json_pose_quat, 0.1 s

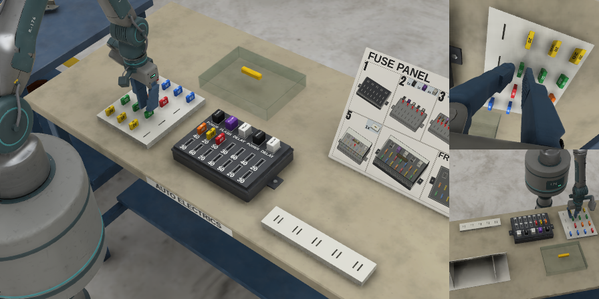R 485 -7 61, -1 0 -100, 18 98 0, 19. Base. Camera -552 -984 1221, 59 41 -70, 50 -86 -8
{"arm": {"position": [0.485, -0.007, 0.061], "rotation": [0.005, -0.093, -0.996, 0.001], "gripper": 0.019}, "base": [0.000, 0.000, 0.000]}

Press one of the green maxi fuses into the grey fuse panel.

{"arm": {"position": [0.485, -0.009, 0.047]}}
